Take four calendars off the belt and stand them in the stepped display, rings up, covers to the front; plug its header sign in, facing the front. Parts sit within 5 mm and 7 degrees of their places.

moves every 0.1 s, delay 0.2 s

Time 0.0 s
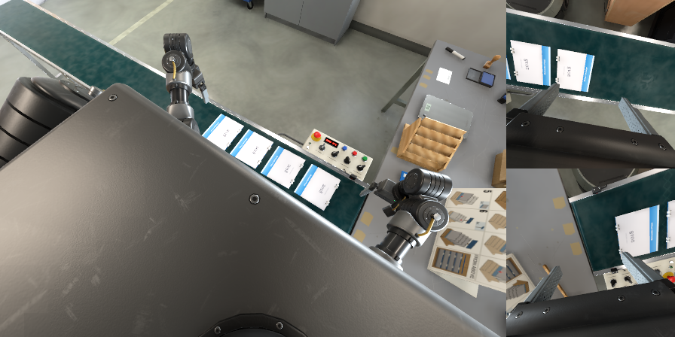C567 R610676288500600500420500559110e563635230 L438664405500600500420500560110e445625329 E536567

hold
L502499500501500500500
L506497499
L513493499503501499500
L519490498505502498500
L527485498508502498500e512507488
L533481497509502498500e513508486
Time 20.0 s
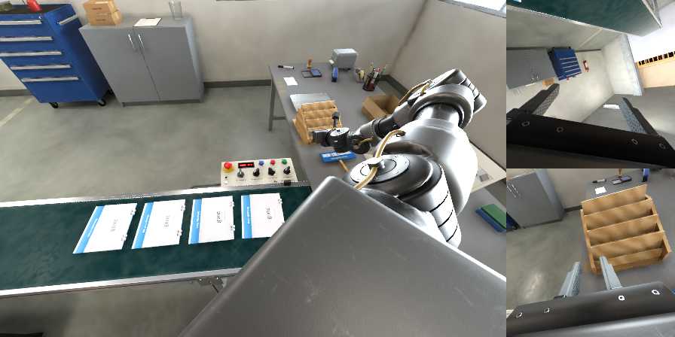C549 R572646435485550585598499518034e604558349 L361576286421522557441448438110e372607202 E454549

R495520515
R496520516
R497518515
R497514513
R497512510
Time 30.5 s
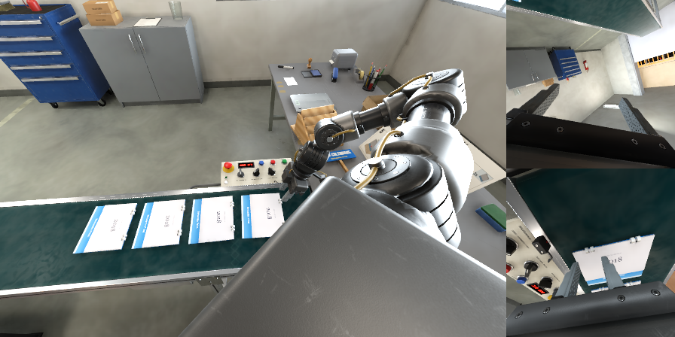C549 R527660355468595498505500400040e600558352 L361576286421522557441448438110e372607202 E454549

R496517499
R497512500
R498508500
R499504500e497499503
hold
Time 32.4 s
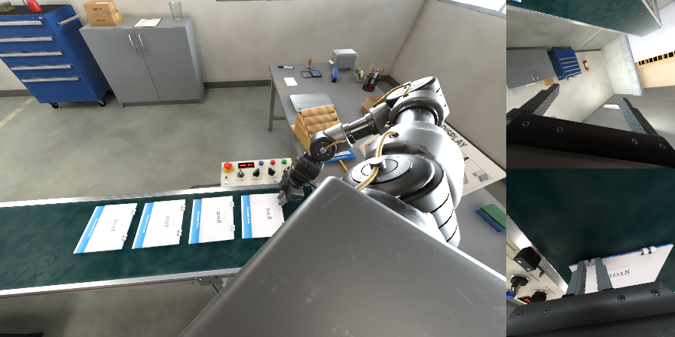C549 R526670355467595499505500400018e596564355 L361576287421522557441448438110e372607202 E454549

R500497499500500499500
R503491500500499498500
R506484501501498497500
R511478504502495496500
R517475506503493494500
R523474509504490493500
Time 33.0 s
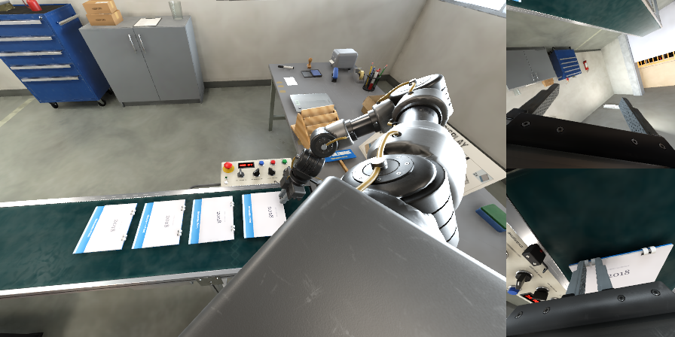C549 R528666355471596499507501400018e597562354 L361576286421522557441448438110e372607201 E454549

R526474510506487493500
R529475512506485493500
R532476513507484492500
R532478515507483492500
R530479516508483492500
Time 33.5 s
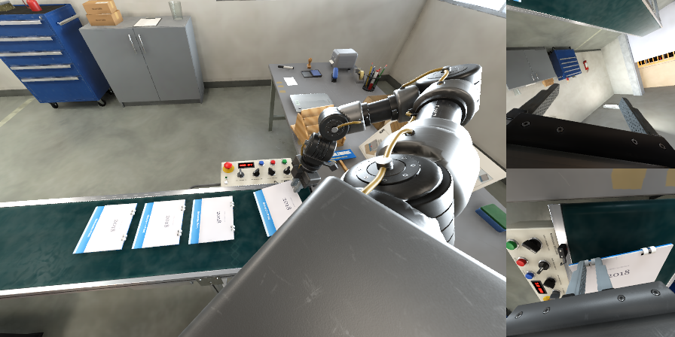C549 R539654360481598502526507404018e604554349 L361576286421522557441448438110e372607201 E454549

R530479518508483493500
R529478519508484493500
R528477520509483493500e516490482
R525478520509483494500
R524479521509484494500
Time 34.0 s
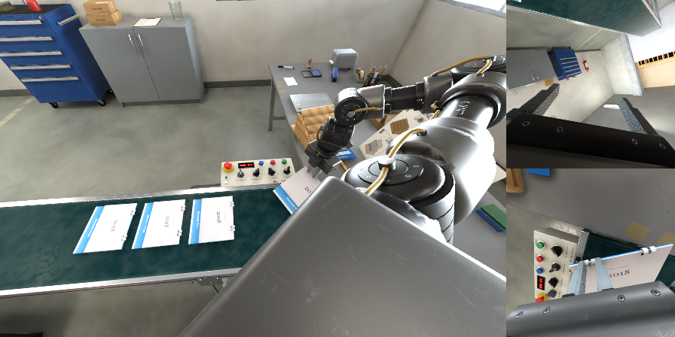C549 R556642369493599513557514419018e611546342 L361576286421522557441448438110e372607201 E454549

R524479523509484494500
R523479524510484494500
R522478526510483495500
R520479527510484495500
R519478530511484495500
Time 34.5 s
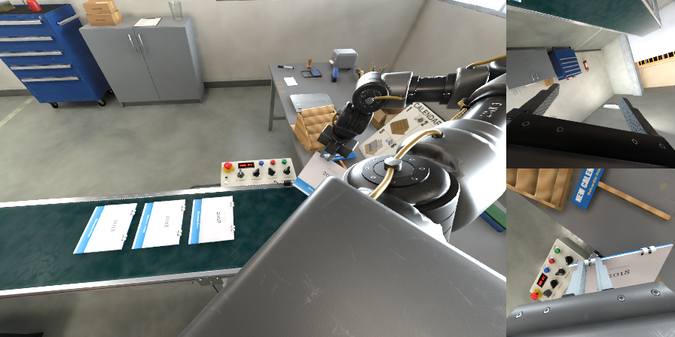C549 R568631380498596528580518442018e617541333 L361576286421522557441448438110e372607201 E454549

R517478532512484495500
R514479532511484495500
R513480533512484496500
R512480535512485496500e505502491
R510480538513485496500e505504492
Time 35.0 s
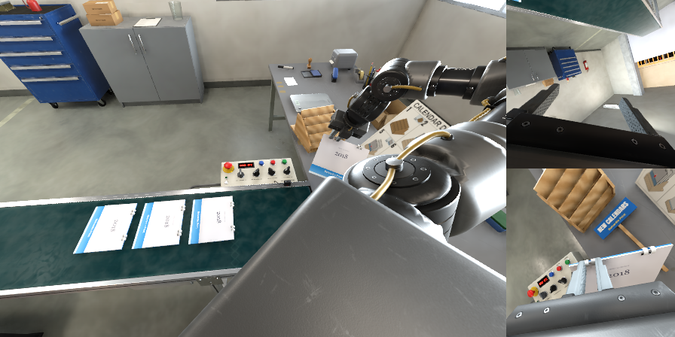C549 R576620396496590544594519471018e621538325 L361576286421522557441448438110e372607201 E454549

R506479540514486496500e501505499
R504479541514486495500e500504501
R501480542514487495500
R499480544515487496500
R498480546516488496500
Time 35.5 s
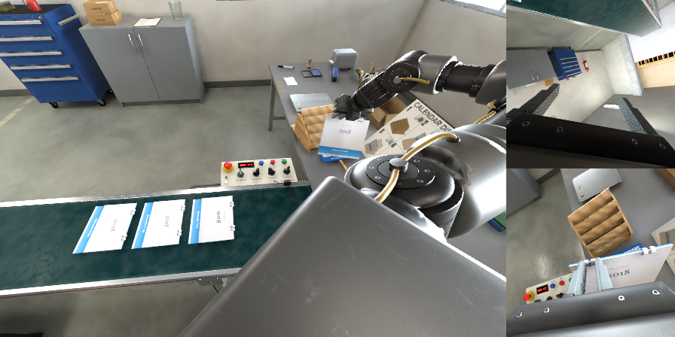C549 R580611414489579560599515497018e623539323 L361576286421522557441448438110e372607202 E454549

R497481544515489496500
R495483540514491496500
R494486534512492497500
R495489527509494498500
R496493519507496498500
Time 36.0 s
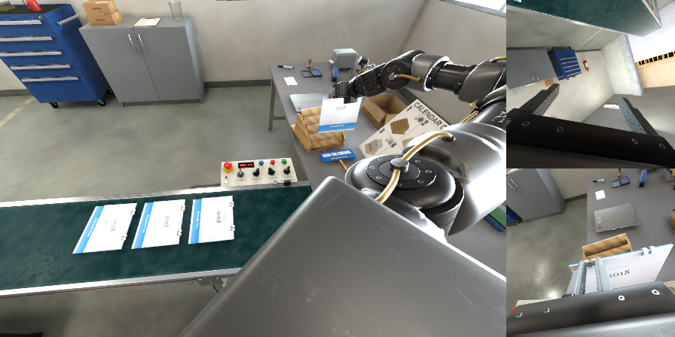C549 R579600437480562576598504522018e620542328 L361576286421522557441448438110e372607202 E454549

R496496513505498499500
hold
R499499502
hold
hold
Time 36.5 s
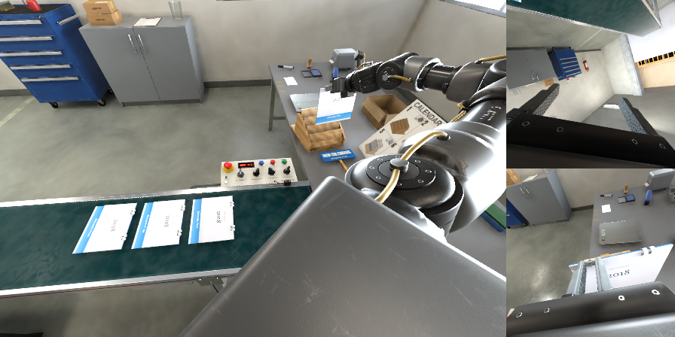C549 R578598445478555580596500527018e618544333 L361576286421522557441448438110e372607202 E454549

hold
R499501500
R499502502499500501500
R499502506499501503500
R498502510499501504500
R495503516499501504500
R494503522
R491502528500501501500
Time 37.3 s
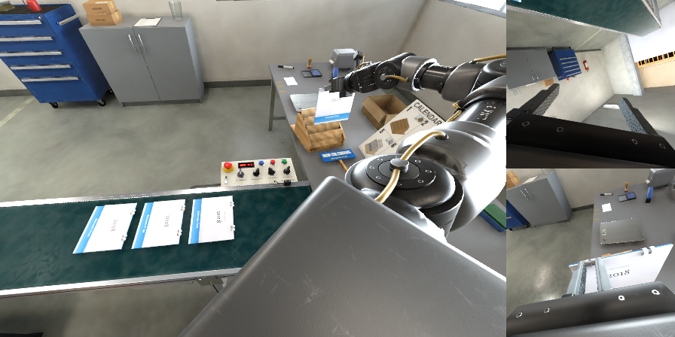C549 R577599447476555580596504526018e616545335 L361576286421522557441448438110e372607202 E454549

R491501531
R490500533
R491501533
R491500533
R492500530500500500500
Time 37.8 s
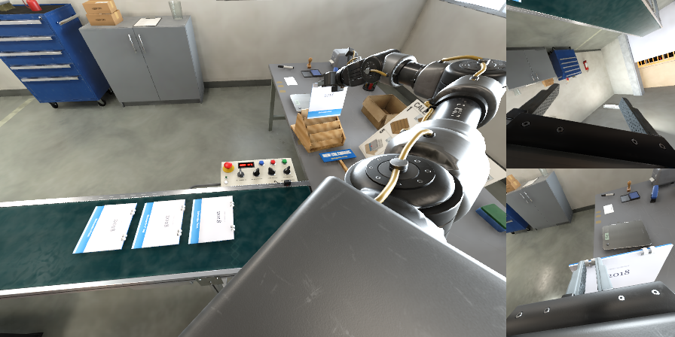C549 R574600460476555580597506525018e607550346 L361576286421522557441448438110e372607202 E454549

R494500525500500501500
R496501520500501501500
R500503514500501502500
R502503509500501502500
R503502505500501502500
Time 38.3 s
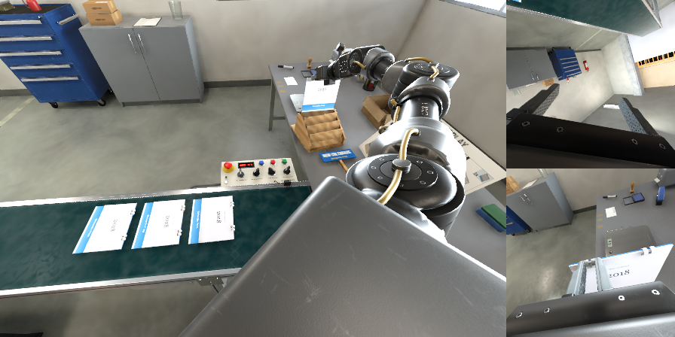C549 R570601476475555579596508525018e593555357 L361576286421522557441448438110e372607202 E454549

R502501503
hold
hold
R500500500
hold
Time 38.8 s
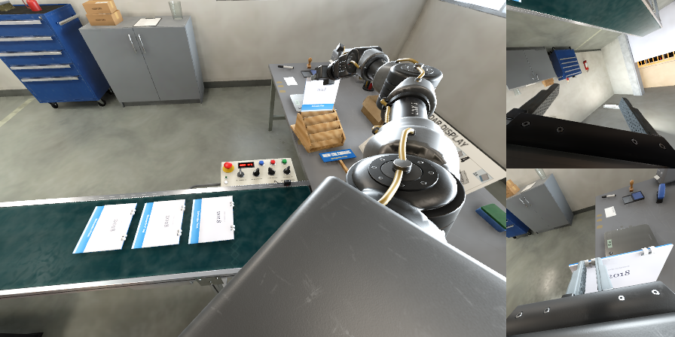C549 R571602478474555579597510524018e589557360 L361576286421522557441448438110e372607202 E454549

hold
R501500500500500501500
R502501500
R504502501501500501500
R506502501501500501500
R507504500501499501500
R505505499502499500500
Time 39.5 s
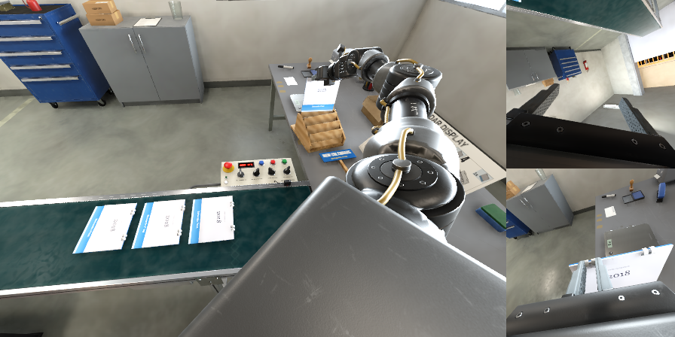C549 R572603479474555579596512524018e589557360 L361576286421522557441448438110e372607202 E454549

R501508498502499498500
R498511497502499496500
R496513496502499494500
R495514495502498493500
R495514495502498494500
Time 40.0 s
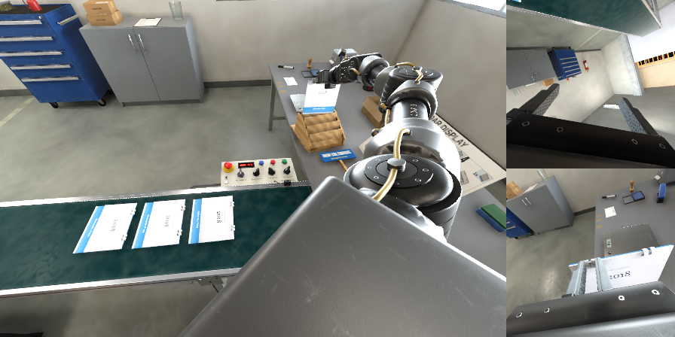C549 R573606478473554580596510525018e591558359 L361576286421522557441448438110e372607202 E454549

R496514495502499495500
R497514495501499497500
R498511496
R500508497
R500505498
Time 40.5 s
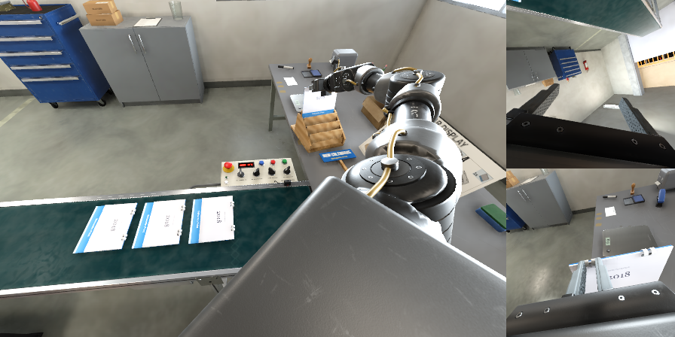C549 R570613476476553581596501527018e593559358 L361576286421522557441448438110e372607202 E454549

hold
hold
R501501500499500500500
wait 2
R500500500500500500500
hold
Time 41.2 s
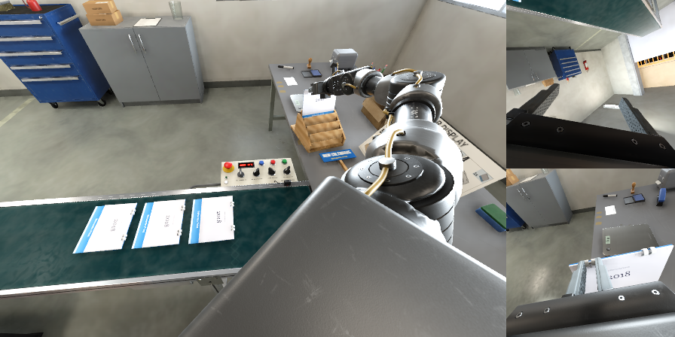C549 R570615475476553581596500528018e593560357 L361576286421522557441448438110e372607202 E454549

hold
hold
hold
hold
hold
hold
R500500500500500500522
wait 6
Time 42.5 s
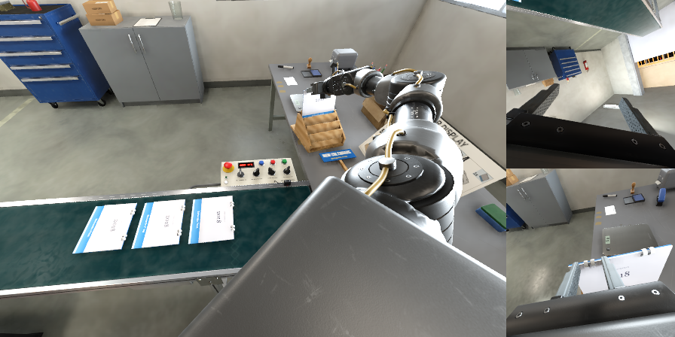C549 R570615475476553581596500528040e593560357 L361576286421522557441448438110e372607202 E454549

R500499498
R502497496499500500500
R503495492
R502494487498501501500
R498497481497502502500
R495498477496504504500
R490501472494505506500
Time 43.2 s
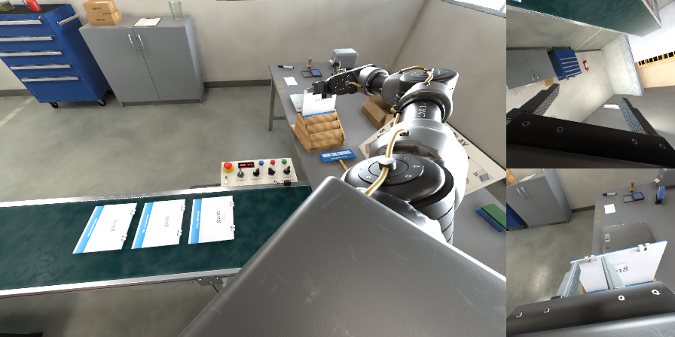C549 R571613471477554581596502527040e596557355 L361576286421522557441448438110e372607202 E454549

R485504468492507507500
R481509466490508509500
R477513464488509510500
R476516464487510510500
R474516464486510510500
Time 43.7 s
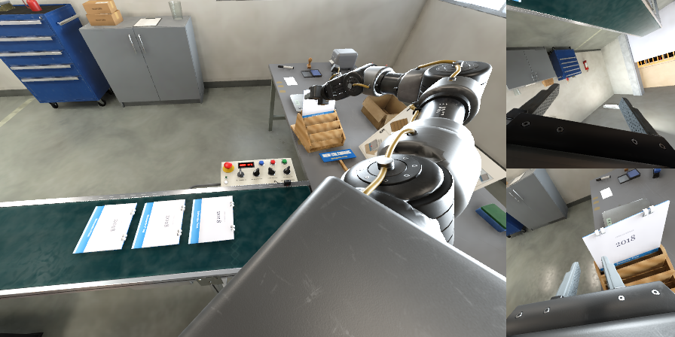C549 R564615456479562576598516514040e604552349 L361576286421522557441448438110e372607202 E454549

R473517465486510511500
R471516465487510511500
R471517464487510510500
R471516464486510509500
R471516464486510509500
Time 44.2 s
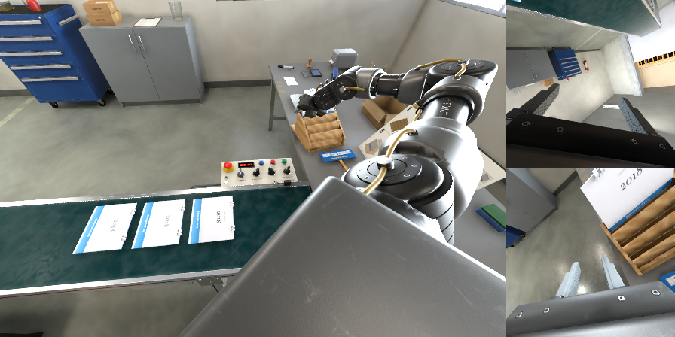C549 R550624438478573564593535491040e605551348 L361576286421522557441448438110e372607202 E454549

R471514464486510509500
R472515463486510509500
R471515462485510509500
R472516462485511509500
R471516462485511509500
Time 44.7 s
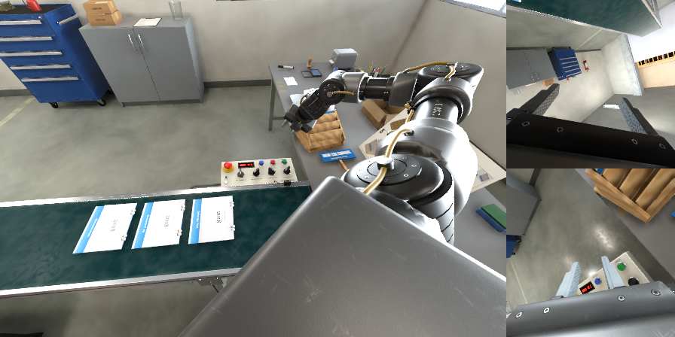C549 R537631421476583551584544468040e602553351 L361576286421522557441448438110e372607202 E454549

R471516463486510508500
R470516462485510508500
R470515463485511508500
R469514463485511508500
R470513464486511507500e484508510
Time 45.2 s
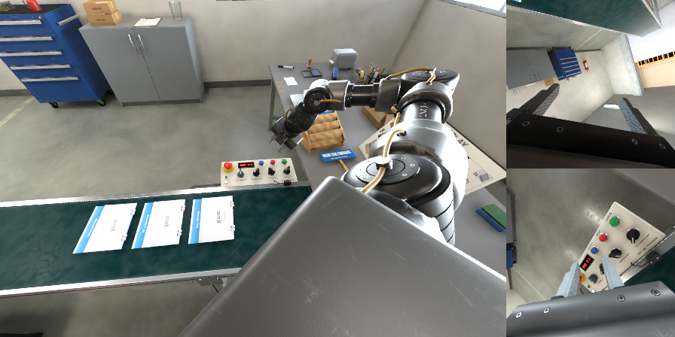C549 R522639402471589534569544443040e597557355 L361576286421522557441448438110e372607202 E454549

R472513464486511507500
R472512463485511507500
R472513462485511506500
R471512463485512506500
R470511465486512506500
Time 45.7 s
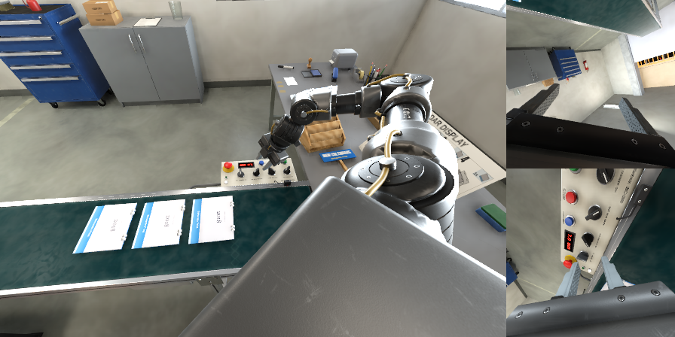C549 R506646382464592516548533419040e589562360 L361576286421522557441448438110e372607202 E454549

R471511466486512505500
R471512465486513505500
R472511466487513504500
R474509469488512504500
R477506474490510503500
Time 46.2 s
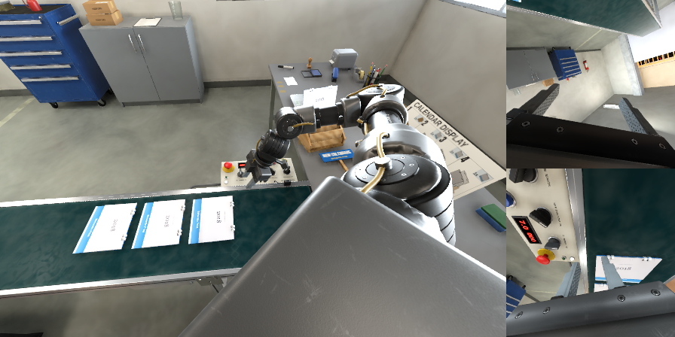C549 R491653364457590503526515404040e581570363 L361576286421522557441448438110e372607202 E454549

R482504479492508503500
R486503485494506502500
R491503490495504501500
R495502495
hold
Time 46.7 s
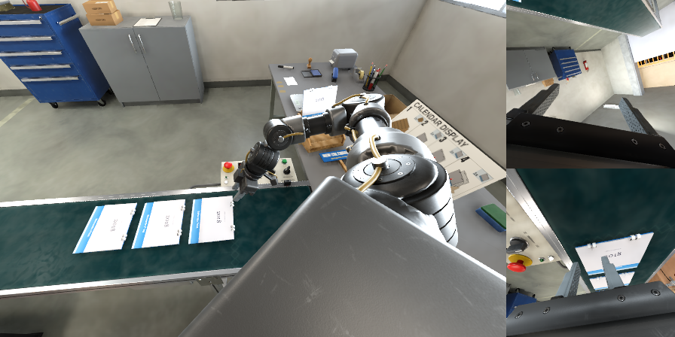C549 R481655353453588496510501401040e573577364 L361576286421522557441448438110e372607202 E454549

hold
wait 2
R500502500
R499505500
R499511499
R499516499
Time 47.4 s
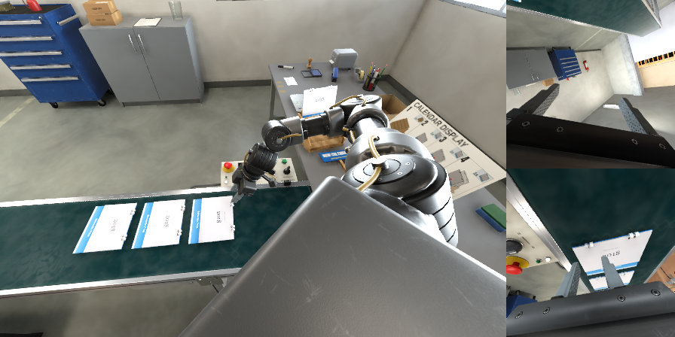C549 R480656353453588495510500400040e572578365 L361576286421522557441448438110e372607202 E454549

R499520499e497507499
R498521499500501501500
R496519499
R497516499
R497511500
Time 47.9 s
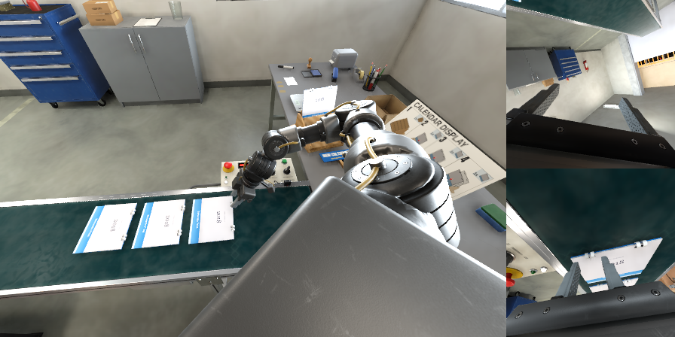C549 R479665352452588495509500400040e571582364 L361576286421522557441448438110e372607202 E454549

R497508500
hold
R499502499
hold
hold
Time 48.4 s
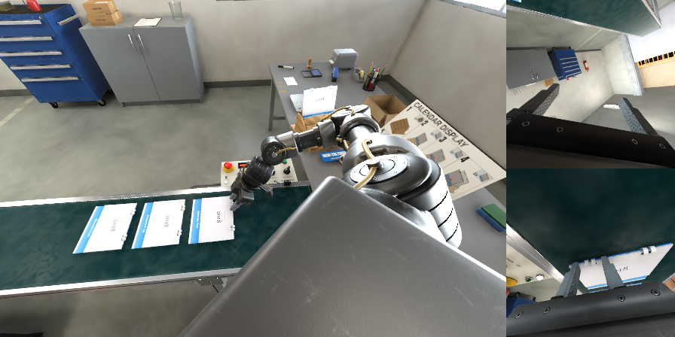C549 R478670352452588496509500400040e569585363 L361576286421522557441448438110e372607202 E454549

hold
hold
hold
R499502499500500499460
hold
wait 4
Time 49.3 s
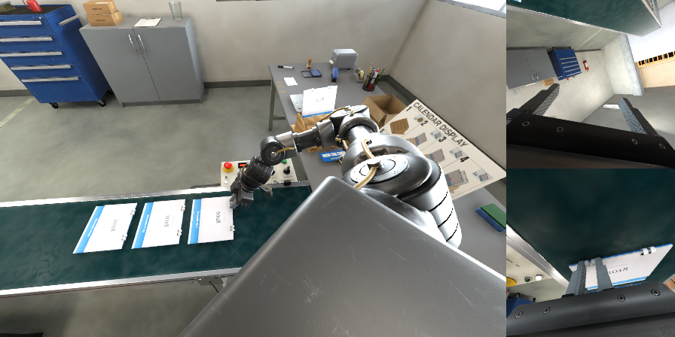C549 R478670352453588496509500400018e568585364 L361576287421522557441448438110e372607202 E454549

hold
R499499500
R501495500500500499500
R505488501501499498500
R510483501501497497500
R517479502501495495500
R524478503502492494500
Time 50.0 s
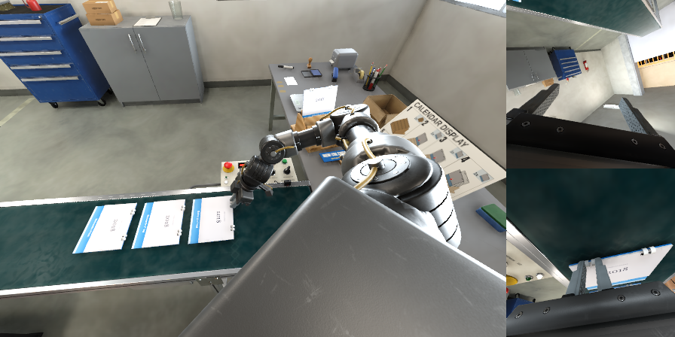C549 R479668352454589496509500400018e568584364 L361576286421522557441448438110e372607201 E454549

R534477505503489494500
R542477506504487494500
R549478508505485494500
R552480509505483494500
R554481512506482494500
